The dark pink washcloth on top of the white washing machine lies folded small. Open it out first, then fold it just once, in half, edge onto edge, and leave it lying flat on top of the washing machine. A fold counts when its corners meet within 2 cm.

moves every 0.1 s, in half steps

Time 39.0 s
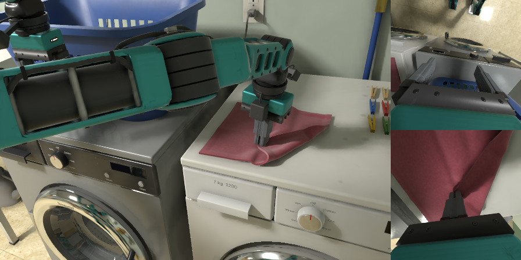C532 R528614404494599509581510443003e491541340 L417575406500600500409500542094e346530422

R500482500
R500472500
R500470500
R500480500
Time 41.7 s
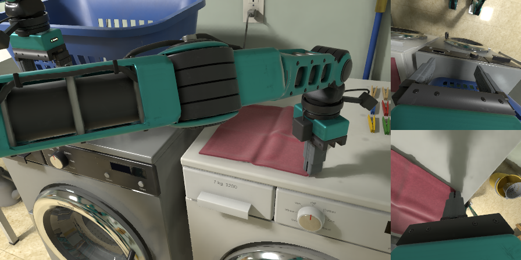C532 R549613376500600500534500406003e496540327 L417575406500600500409500542094e346530422

hold
hold
hold
hold
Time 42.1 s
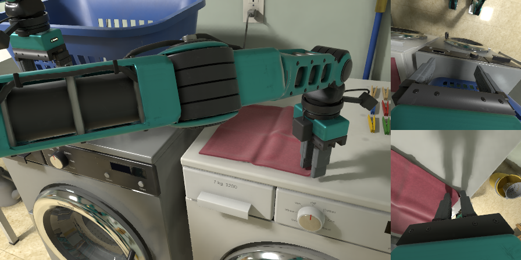C532 R549613376500600500534500406025e496540327 L417575406500600500409500542094e346530422

R500496500
R500484500
R499468504
R487462524503494497500
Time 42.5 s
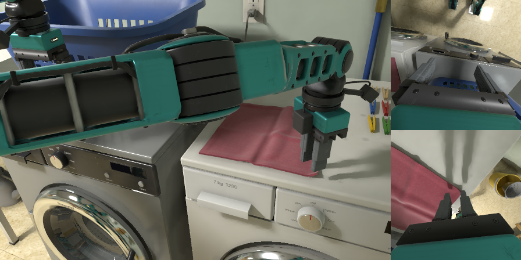C532 R548608377500600500534500406025e496539327 L417575406500600500409500542094e346530422

R476462546505486491504
R466470566508478488500
R458476578509474487507e495474514
R455480585509472487500
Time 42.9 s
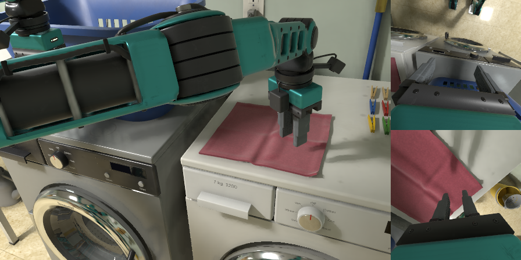C532 R540602392509599507550501413032e496533327 L417575406500600500409500542094e346529422

R455482588511472488503
R453486590512472486500
R455490588510472485500
R455500588510472485500
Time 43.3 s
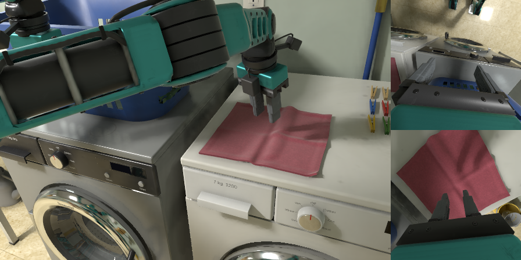C532 R530599412517597517568501426035e493531335 L417575406500600500409500542094e346529422

R455512588510472485500
R456520587510472485500
R455524588512472486500
R455524588512472486500
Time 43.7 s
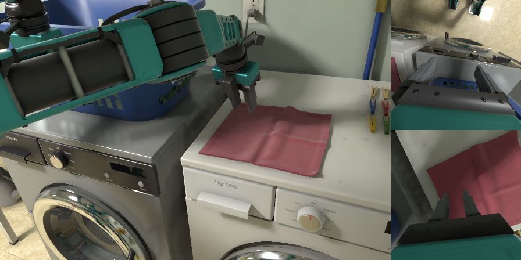C532 R520604431522593529582498443035e488534345 L417575406500600500409500542094e346529422

R456522584509474487500
R465518568508480488500
R476512546507486492500
R489504522
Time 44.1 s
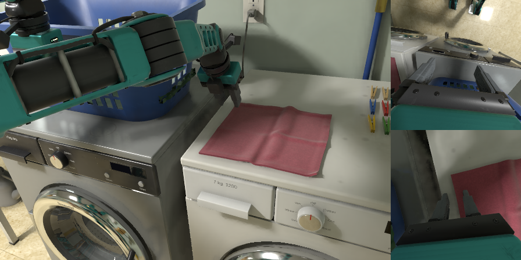C532 R513607444524590537589495454035e480539355 L417575406500600500409500542094e346529422

R498502506501498498500
R500500500
hold
hold
R500500500
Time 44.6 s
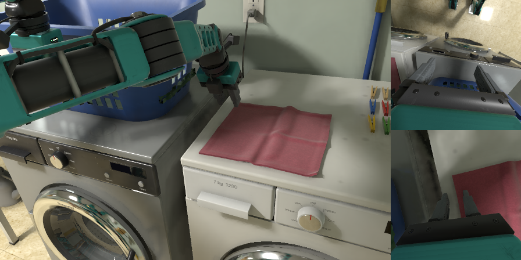C532 R513607444524590537589494455035e480539355 L417575406500600500409500542094e346529422

R500502500
R501508498
R503510500
R503510500
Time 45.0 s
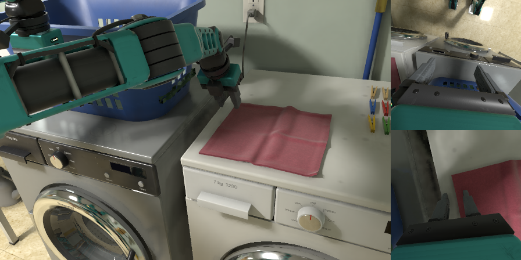C532 R513609444524590537589494455035e480540356 L417575406500600500409500542094e346529422

R501510498500498500500
R501512498
R501512498
R500510500
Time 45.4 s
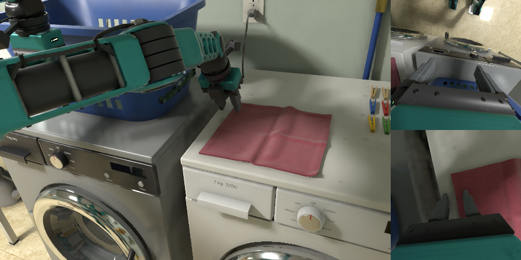C532 R514611444524590537589494455035e480542356 L417575406500600500409500542094e346529422

R501510498
R500510500
R500510500
R500510500
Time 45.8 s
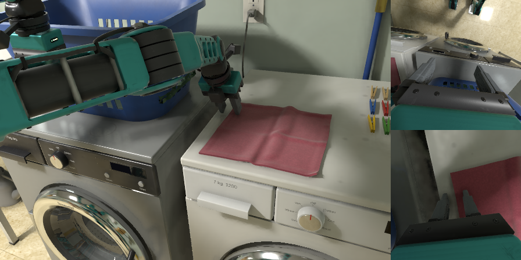C532 R514614444524590537589494455035e479543356 L417575406500600500409500542094e346529422

R500512500
R500514500
R500500500
hold
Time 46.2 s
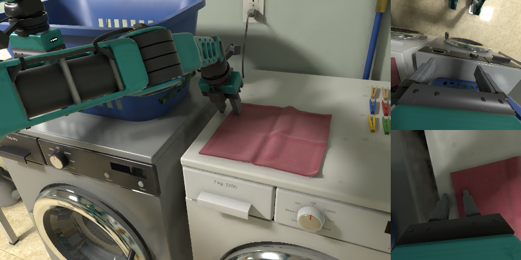C532 R514614444524590537589494455035e479543356 L417575406500600500409500542094e346529422

hold
hold
hold
R500502500
R501502498500500500486
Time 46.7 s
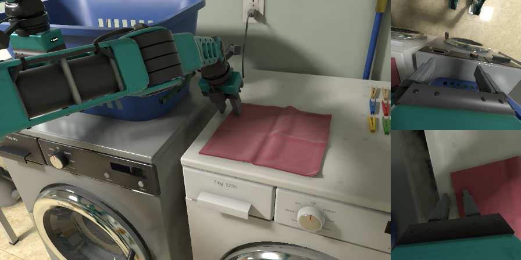C532 R514614444524590537589494455035e479543356 L417575406500600500409500542094e346529422

R505502497
R511502494499500502474
R514502493
R514502493500500500492
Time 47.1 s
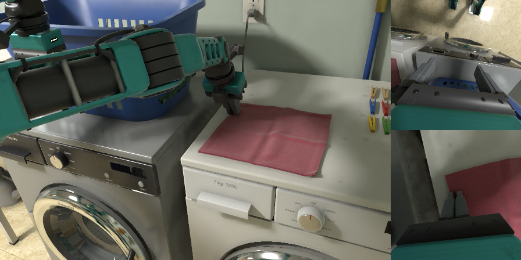C532 R516614443524590537589494455007e479544356 L417575406500600500409500542094e346529422

R508502497500500500495
hold
hold
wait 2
R500502500
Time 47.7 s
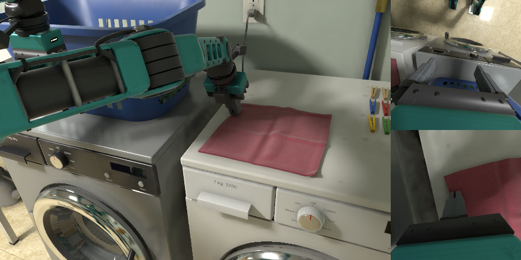C532 R517614442524590537589494455004e479544356 L417575406500600500409500542094e346529422

R500494500
R500484500
R502472501
R500468500
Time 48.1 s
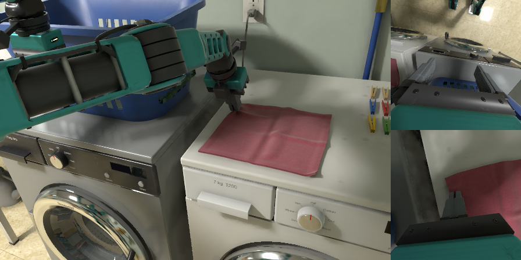C532 R517609442524590537589494455003e480542355 L417575406500600500409500542094e346529422

R500478500
hold
hold
hold
R510478495503500497500
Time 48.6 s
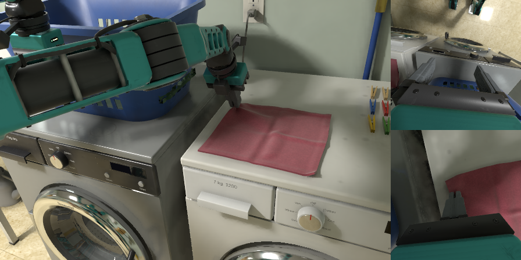C532 R517608442524590537589494455003e481540354 L417575406500600500409500542094e346529422

R526458488504500495500
R545444479507500492500
R556444472506500490500
R569454467506502490500
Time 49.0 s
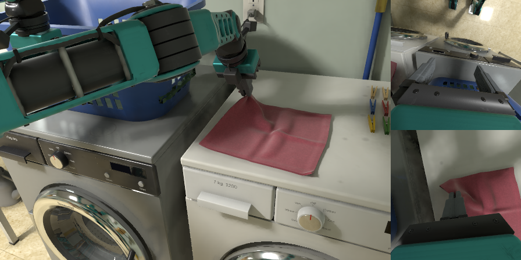C532 R526597438529587540589491455003e486534348 L417575406500600500409500542094e346529422

R577468464508502488500
R584482462508502488500
R585494460508500488500
R584510462508500488500
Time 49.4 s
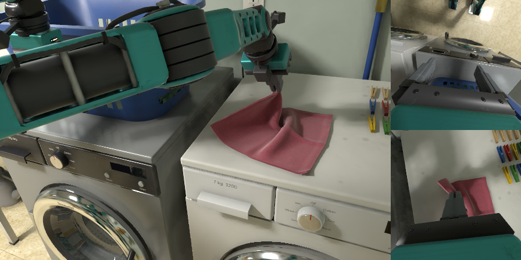C532 R544592430537582545587486454003e491534340 L417575406500600500409500542094e346529422

R581524462508502488500
R574538467508502488500
R565546472508500488500
R549554477506500490500
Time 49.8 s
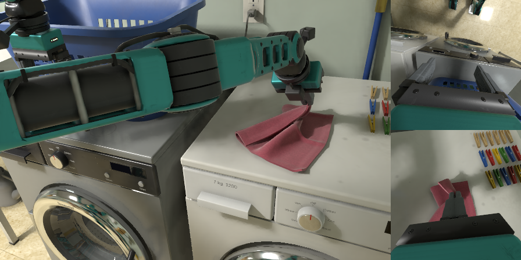C532 R560600422544575549586481452003e492542338 L417575406500600500409500542094e346529422

R537556485505500491500
R524546491
R512532495503502497500
R505516497
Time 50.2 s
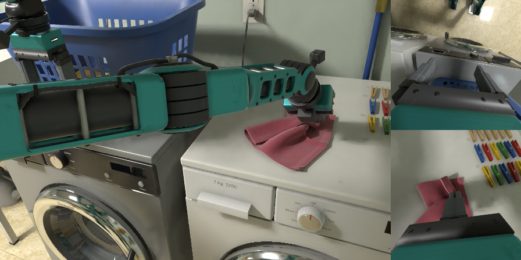C532 R566610420547572551585479451003e488551342 L417575406500600500409500542094e346529422

hold
hold
hold
hold
R506498500
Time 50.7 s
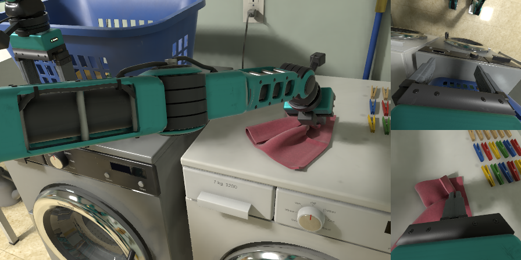C532 R566610419547572551585479451003e488552343 L417575406500600500409500542094e346529422

R510500498500500500521
R507502495
hold
hold
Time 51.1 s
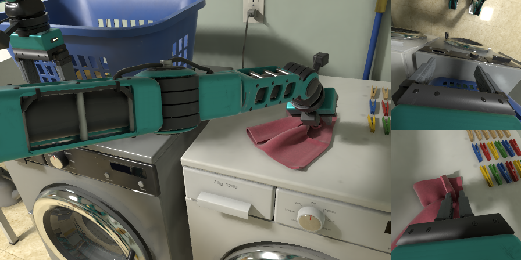C532 R567610419547572551585479451023e485553346 L417575406500600500409500542094e346529422

hold
hold
R500500500
R508494497501500496500
R514484493504500493500
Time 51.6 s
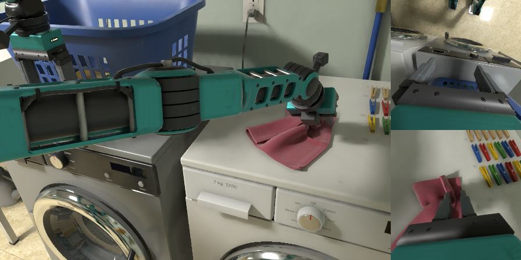C532 R568610419548571551584478451024e486553345 L417575406500600500409500542094e346529422

R513470488
R506460484500500503500
R489460477495502509500
R468466470494506513503
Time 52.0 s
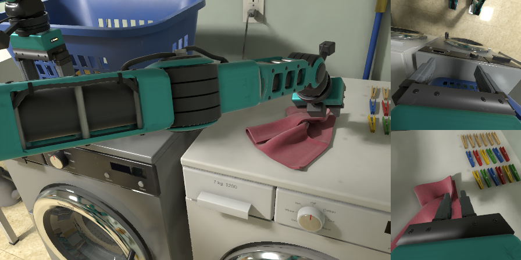C532 R568602415548572551584479450024e493545335 L417575406500600500409500542094e346529422

R451480459491512519500
R436494455489518525503e519448445 Le500502500
R427500452489520528500
R423502451489520528500
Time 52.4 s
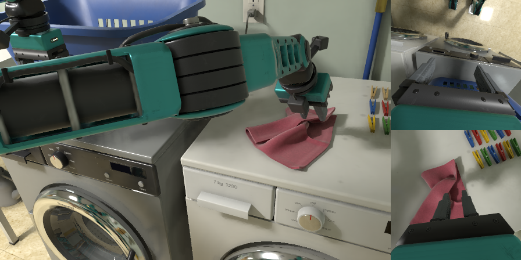C532 R555599406541582540580489441030e498534322 L417575406500600500409500542094e346530422

R422502450486518528500
R425502453488518526503
R439502463492516522500
R459502474494510516500
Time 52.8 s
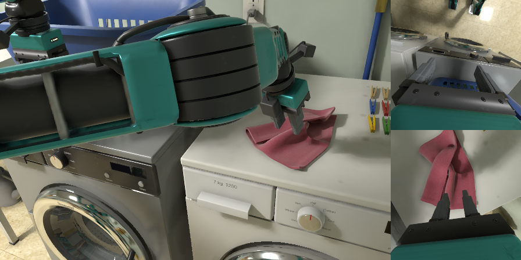C532 R540599396530591529573498432033e499531313 L417575406500600500409500542094e346530422

R478500489495504509500
hold
hold
hold
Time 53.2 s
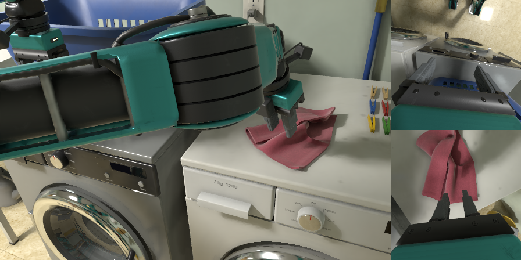C532 R537599394527593527572499430033e499531312 L417575406500600500409500542094e346530422

R495508509496510505500
R488516516489522509497
R482522524484530512500
R478524528480536514500
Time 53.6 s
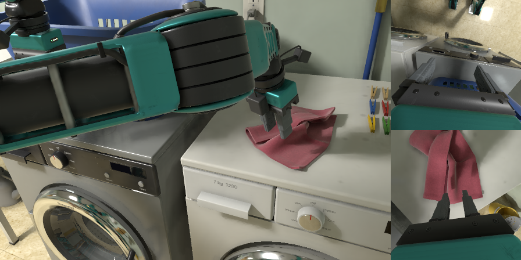C532 R535603397524596516561498421030e498531321 L417575406500600500409500542094e346530422

R476526530480540514500
R475526531481540515500
R480520525485530511500
R486514517489520506500
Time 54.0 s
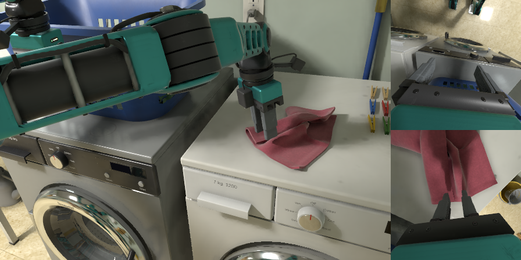C532 R530608404515599497538491408030e490536341 L417575406500600500409500542094e346530422

R493506508495510503500
hold
R501500498500500500500
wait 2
R500500500
R500502500
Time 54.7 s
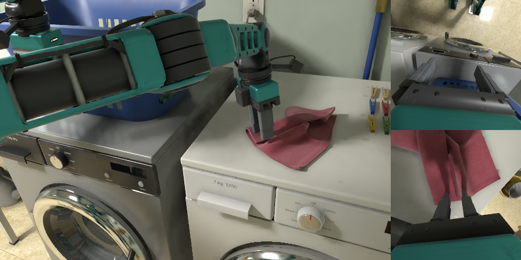C532 R529609405513599494533490406030e488537344 L417575406500600500409500542094e346530422

R500506500
R501510498
R501510498
R500510500
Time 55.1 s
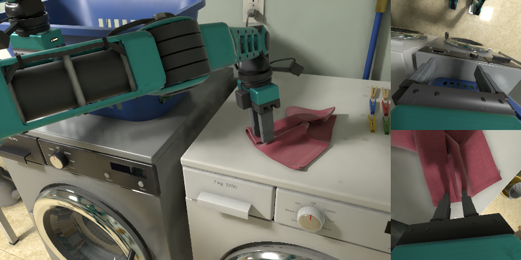C532 R529611404513599494533490406030e488538345 L417575406500600500409500542094e346530422

R500510500500500500497
R500510500500500500508
R500510500
R500510500
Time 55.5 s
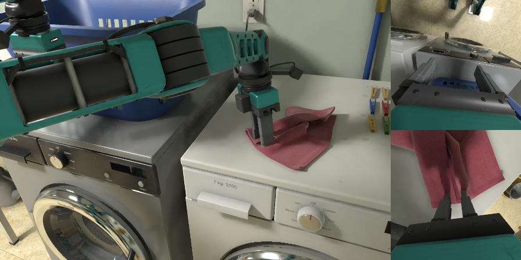C532 R529613404513599494533490406027e488539345 L417575406500600500409500542094e346530422

R500510500
R500512500
R500514500
R500502500
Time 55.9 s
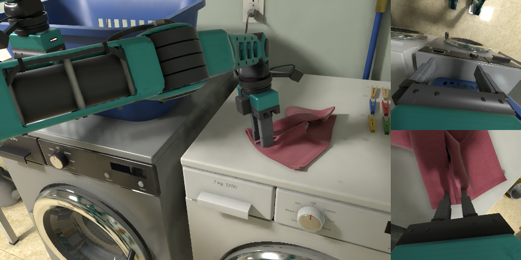C532 R529614404513599494533490406027e488540345 L417574406500600500409500542094e346530422

hold
hold
R500502500
hold
hold
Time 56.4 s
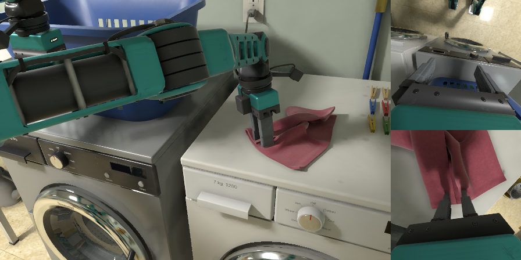C532 R529613404513599494533490406027e488540345 L417575406500600500409500542094e346530422

R498502506500500500490
R496504510500500500490
R495504512500500500490
R495502509500500500491
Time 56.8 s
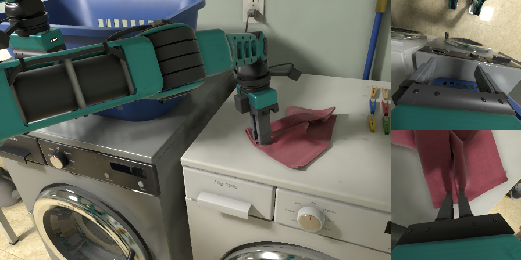C532 R528613406513599494533490406017e487541347 L417575406500600500409500542094e346530422

R496502507500500500492
R499502504500500500493
R500502500
hold
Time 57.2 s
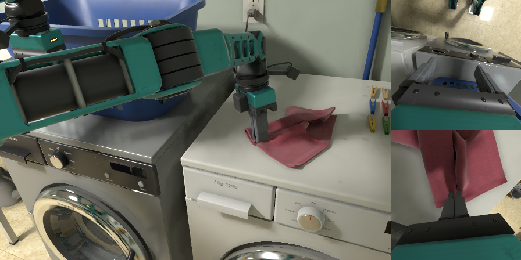C532 R528613407513599494533490406006e486541348 L417575406500600500409500542094e346530422

R501502498500500500495
hold
hold
R500502500
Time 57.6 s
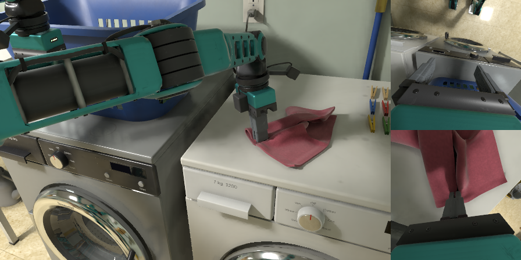C532 R528613407513599494533490406003e486541348 L417575406500600500409500542094e346530422

R500494500
R501484498
R501474498
R500468500
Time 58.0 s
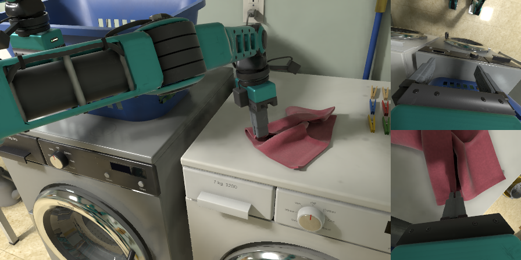C532 R528609407513599494533490406003e487539347 L417575406500600500409500542094e346530422

R500480500
hold
R500500500
hold
R501498498500498500500
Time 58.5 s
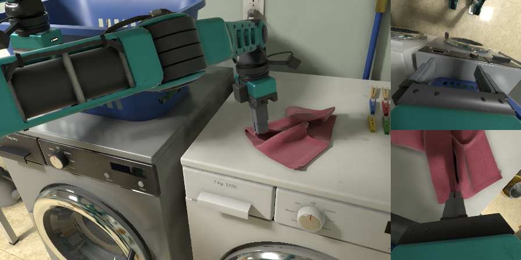C532 R528608407513599494533490406003e487537346 L417575406500600500409500542094e346530422

R508486491507490504500
R516474479515480508500
R524468463516470509500
R531468450513462506500
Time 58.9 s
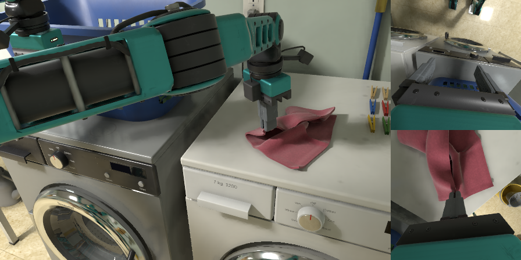C532 R532602401509599505550500413003e493534336 L417575406500600500409500542094e346530422

R536476441507458504500
R538486435503456503500
R541500438500454503500
R541510441499452502500
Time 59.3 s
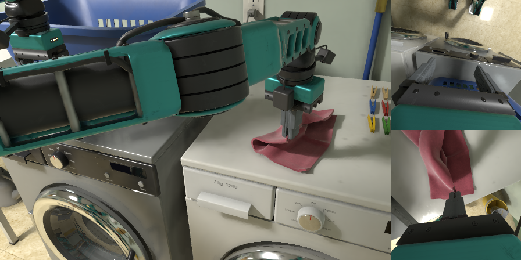C532 R541600387504599510576504435003e498533322 L417575406500600500409500542094e346530422

R538524448498454499500
R535532454500460500500
R526530470500472500500
R517524483500482500500
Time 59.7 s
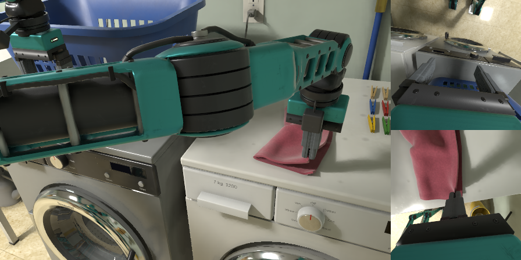C532 R547606379501599510590503457003e498537319 L417575406500600500409500542094e346530422

R507512492
hold
R500500500
hold
R500504500
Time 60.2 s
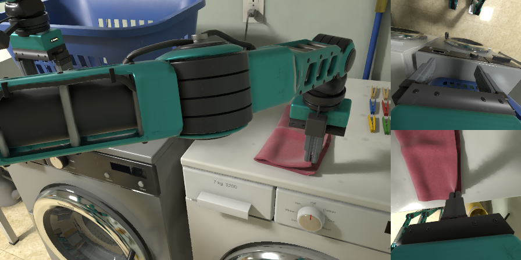C532 R548607378501599510591503459003e498538319 L417575406500600500409500542094e346530422

R499520502500500497500
R499536504501502496528
R500528503500502497500
R500510503
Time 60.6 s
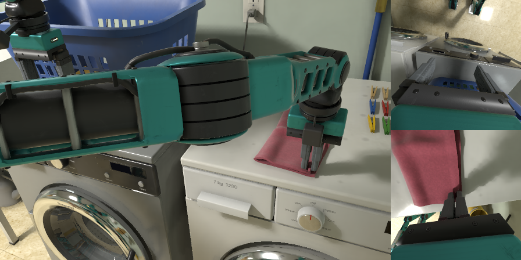C532 R548612378503599510591502458013e498540320 L417575406500600500409500542094e346530422

hold
hold
hold
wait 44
R500498500
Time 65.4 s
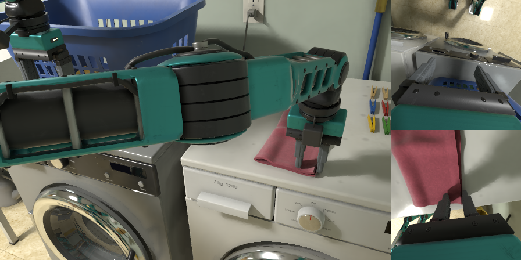C532 R548612379503599510591501458031e498540320 L417575406500600500409500542094e346530422

R500484500
R499468502
R496450510508500497500
R494436519518500492500
